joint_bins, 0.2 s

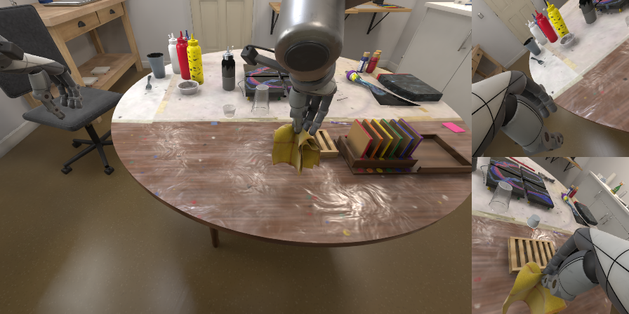R joints 128 52 -104 111 -89 82 -69, 535 -96 148, 0 0 -100, 85 -52 0, 0, tips 18 47 132, 21 62 135, 7 59 134, -11 55 131. L joints 64 104 -52 122 84 -62 44, 569 459 149, 0 0 -100, -100 -1 0, 34, tips 15 -26 134, 25 -76 135, 7 -76 135, -11 -76 131. Torso joints 457. Base. Head 5 42. Camera 137 9 412, 74 6 -67, 9 -100 0

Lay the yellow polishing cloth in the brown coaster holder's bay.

128 142 130 142 122 121 115 0 128 128 128 128 128 128 128 128 128 128 128 128 128 128 128 128 128 128 128 81 128 128 128 128 128 128 128 128 128 128 128 128 128 128 128 128 128 128
